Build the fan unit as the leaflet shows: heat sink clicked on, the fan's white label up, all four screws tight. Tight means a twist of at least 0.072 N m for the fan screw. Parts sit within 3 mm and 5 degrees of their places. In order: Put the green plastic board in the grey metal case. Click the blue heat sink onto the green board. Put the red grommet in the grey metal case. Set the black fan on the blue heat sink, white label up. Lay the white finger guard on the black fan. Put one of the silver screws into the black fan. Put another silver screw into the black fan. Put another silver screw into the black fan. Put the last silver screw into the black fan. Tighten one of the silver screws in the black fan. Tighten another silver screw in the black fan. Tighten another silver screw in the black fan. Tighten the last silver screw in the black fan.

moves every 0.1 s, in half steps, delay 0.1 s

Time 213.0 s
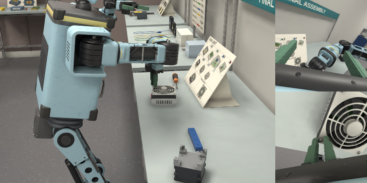C523 R520669677500600500558500418014e529601602 L505572704574508433435486426110e427633755

R498500500500388500500
R500500500500390500500
R502500500500388500500
R500500500500388500500
R500500500500388500500
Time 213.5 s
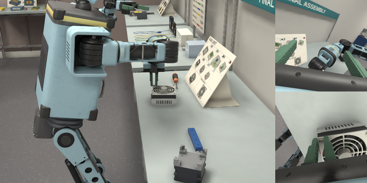C523 R519669677501600500600499509014e529600602 L505572704574508433435486426110e427633755

R500500500500388502500
R500500500500388502500
R500500500500388500500
R500500500500388500500
R500500500500388500500
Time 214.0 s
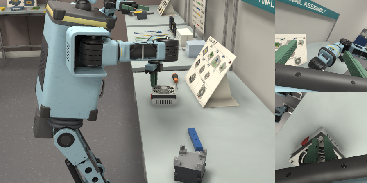C523 R519669677501600500542500591014e529598602 L505572704574508433435486426110e427633755

R500500500500388500500
R500500500500390500500
R500500500500388500500
R500500500500388500500
R500500500500388500500
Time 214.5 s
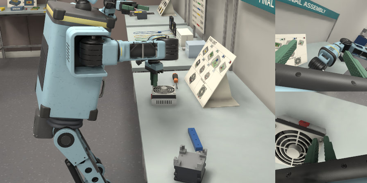C523 R519669677501600500442500582014e529597602 L505572704574508433435486426110e427633755

R500500500500396500500
R500500500500436500500
R500500500500476500500
hold
R500500500500500500486
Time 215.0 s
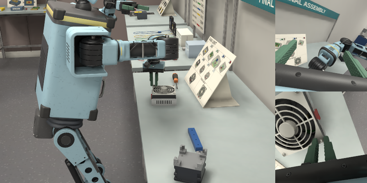C523 R519669677501600500403501524014e529597602 L505572704574508433435486426110e427633755

hold
hold
hold
R500500500500508500500
R500500500500548500500e500494502
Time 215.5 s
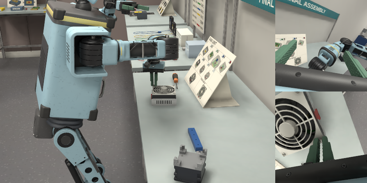C523 R519669677501600500403501525008e529597602 L505572704574508433435486426110e427633755

R500500500500590500500
R500500500500608500500
R500500500500610500500
R500500500500612500500
R500500500500612500500
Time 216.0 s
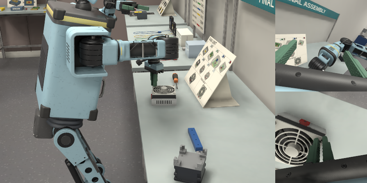C523 R519669677501600500455500589008e529596603 L505572704574508433435486426110e427633755

R500500500500612500500
R500500500500612500500
R500500500500612500500
R500500500500610500500
R500500500500612500500
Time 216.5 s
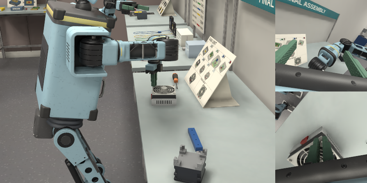C523 R519669677501600500555500584008e529598602 L505572704574508433435486426110e427633755

R500500500500612500500
R500500500500612500500
R500500500500612500500
R500500500500612500500
R500500500500612500500
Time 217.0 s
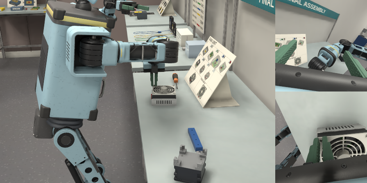C523 R519669677500600500600500494008e529600602 L505572704574508433435486426110e427633755

R500500500500612500500e500500498
R500500500500612498500
R500500500500612498500
R500500500500612500500
R500500500500612500500
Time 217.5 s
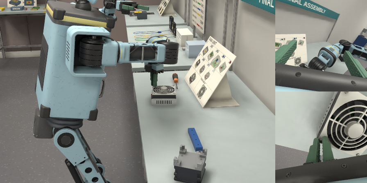C523 R519669677501600500545500411008e529601602 L505572704574508433435486426110e427633755

R500500500500612500500
R500500500500612500500
R500500500500612500500
R500500500500612500500
R500500500500604500500
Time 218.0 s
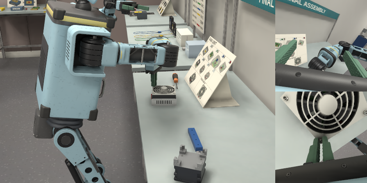C523 R519669677501600500445500416008e529604601 L505572704574508433435486426110e427633755

R500500500500566500500
R500500500500524500500
hold
hold
R500500500500500500510
R500500500500500500506
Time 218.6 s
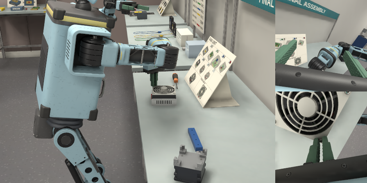C523 R519669677501600500417500444008e528605601 L505572704574508433435486426110e427633755

hold
hold
hold
hold
R500500500500452500500
R500500500500406500500
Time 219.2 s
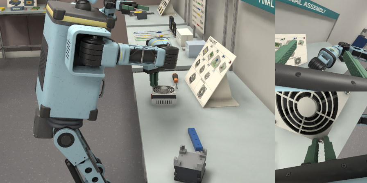C523 R519669677501600500417500444014e528605601 L505572704574508433435486426110e427633755

R500498500500390500500
R500498500500388500500
R500500500500388500500
R500502500500390500500
R500500500500388500500
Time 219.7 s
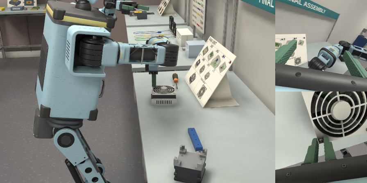C523 R519669677501600500499500400014e529603602 L505572704574508433435486426110e427633755

R500498500500388500500
R500500500500388500500
R500500500500388500500
R500500500500388502500
R500500500500388502500
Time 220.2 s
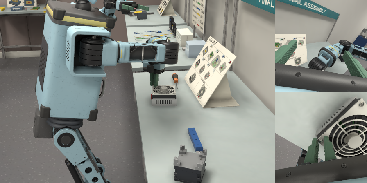C523 R519669677501600500586499449014e529601602 L505572704574508433435486426110e427633755

R500500500500388500500
R500500500500388500500
R500500500500388500500
R500500500500388500500
R500500500500388500500
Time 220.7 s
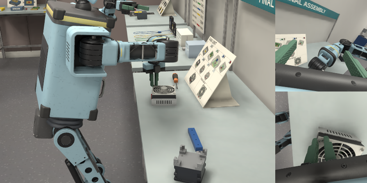C523 R520669677501600500587500549014e529599602 L505572704574508433435486426110e427633755

R500500500500388500500
R500500500500388500500
R500500500500388500500
R500500500500388500500
R500500500500388500500
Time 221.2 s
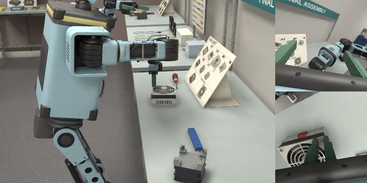C523 R519669677501600500501500600014e529598602 L505572704574508433435486426110e427633755

R500500500500388500500
R500500500500390500500
R500500500498388500500
R500500500498396500500
R500500500500434500500
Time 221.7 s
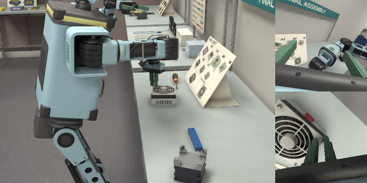C523 R519669677501600500414501552014e529597603 L505572704574508433435486426110e427633755

R500500500
R500500500500496500500
R500500500500500500486
hold
hold
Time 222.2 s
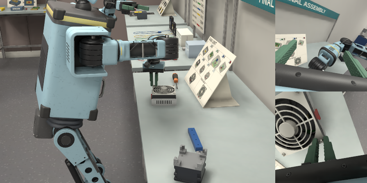C523 R519669677501600500403501524008e529597603 L505572704574508433435486426110e427633755

hold
R500500500500508500500
R500500500500546500500e500494502
R500500500500588500500
R500500500500608500500
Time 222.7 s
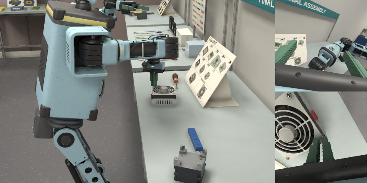C523 R519669677501600500411501546008e529596603 L505572704574508433435486426110e427633755

R500500500500612500500
R500500500500612500500
R500500500500612500500
R500500500500612500500
R500500500500612500500
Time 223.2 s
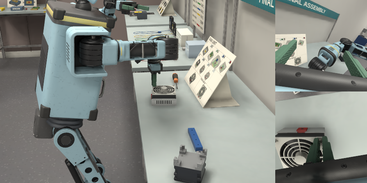C523 R519669677501600500496500600008e529597603 L505572704574508433435486426110e427633755

R500500500500612500500
R500500500500612500500
R500500500500612500500
R500500500500612500500
R500500500500612500500
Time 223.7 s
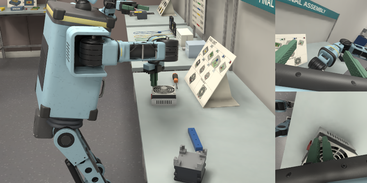C523 R519669677500600500584500554008e529599602 L505572704574508433435486426110e427633755

R500498500500612500500
R500498500500612500500
R500498500500612498500
R500498500500612498500e502498500
R500498500500610500500
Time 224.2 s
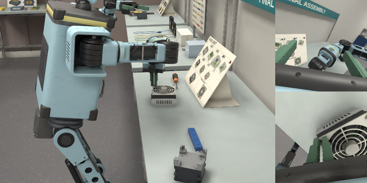C523 R519669677501600500589499454008e529601602 L505572704574508433435486426110e427633755

R500498500500612500500
R500498500500612500500
R500498500500612500500
R500498500500612500500
R500498500500612500500
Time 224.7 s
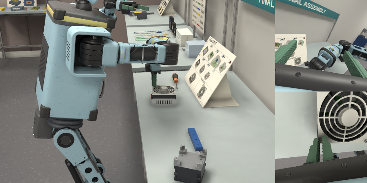C523 R520669677501600500505500400008e529602602 L505572704574508433435486426110e427633755

R500498500500612500500
R500498500500612500500
R500498500500604500500
R498498500500564500500
R498498500500524500500
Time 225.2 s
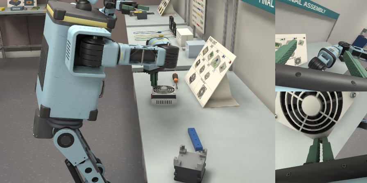C523 R520669677501600500420500441008e529605601 L505572704574508433435486426110e427633755

hold
R500498500
hold
hold
hold
R500496500
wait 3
R500498500500500500510
R500498500500500500506
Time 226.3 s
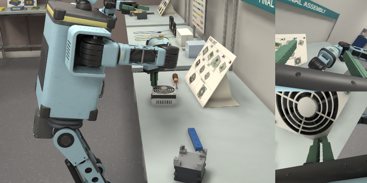C523 R520669677500600500417500444008e529605601 L505572704574508433435486426110e427633755

hold
hold
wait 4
R500502500
hold
hold
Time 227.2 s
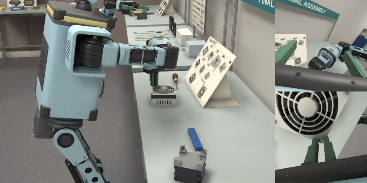C523 R520669677500600500417500444014e529605601 L505572704574508433435486426110e427633755

hold
R500500500500456500500
R500500500500412500500
R500500500500396500500
R500500500500396500500
R500500500500396500500
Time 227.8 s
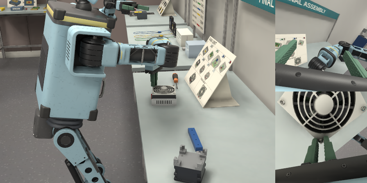C523 R520669677500600500455500411014e529604601 L505572704574508433435486426110e427633755

R500500500500394500500
R500498500500394500500
R500498500500396500500
R500500500500396500500
R498502500500396500500
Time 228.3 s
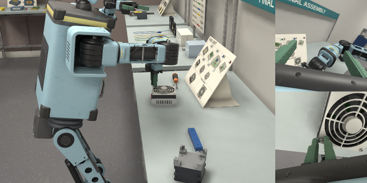C523 R520669677501600500549499413014e529602602 L505572704574508433435486426110e427633755

R500500500500394500500
R500498500500394500500
R500500500500396500500
R500500500500396502500
R500500500500394502500e500488502
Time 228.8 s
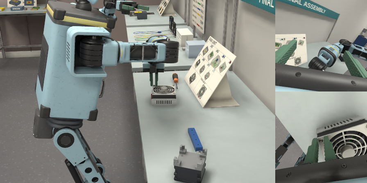C523 R519669677501600500600499492014e529600602 L505572704574508433435486426110e427633755

R500500500500394500500
R500500500500396500500
R500500500500396500500
R500500500500396500500
R500500500500402500500
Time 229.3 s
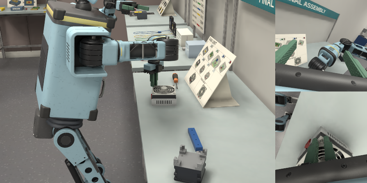C523 R519669677501600500562500579014e529598602 L505572704574508433435486426110e427633755

R500500500500438500500
hold
hold
R500500500500500500486
hold
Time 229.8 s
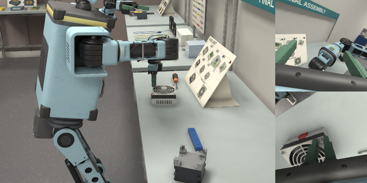C523 R519669677501600500519500598014e529597602 L505572704574508433435486426110e427633755

hold
hold
R500500500500508500500
R500500500500544500500
R500500500500582500500
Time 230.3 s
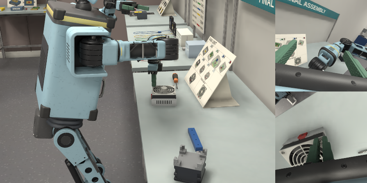C523 R519669677501600500521500598008e529597602 L505572704574508433435486426110e427633755

R500500500500600500500
R500500500500604500500
R500500500500606500500
R500500500500606500500
R500500500500604500500
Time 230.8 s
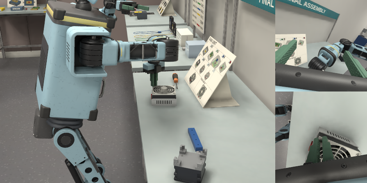C523 R519669677501600500589500546008e529599602 L505572704574508433435486426110e427633755

R500500500500604500500
R500500500500606500500
R500500500500604500500
R500500500500604498500
R500500500500606498500e500500500
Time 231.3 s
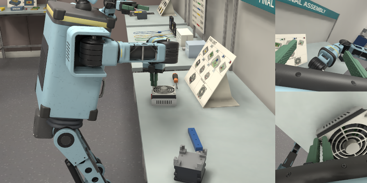C523 R519669677500600500588500452007e529601602 L505572704574508433435486426110e427633755

R500500500500606500500
R500500500500606500500
R500500500500604500500
R500500500500604500500
R500500500500604500500
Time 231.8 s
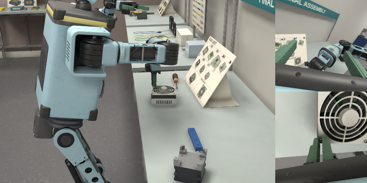C523 R519669677501600500508500400007e529602602 L505572704574508433435486426110e427633755

R500500500500606500500
R500500500500606500500
R500500500500598500500
R500500500500562500500
hold
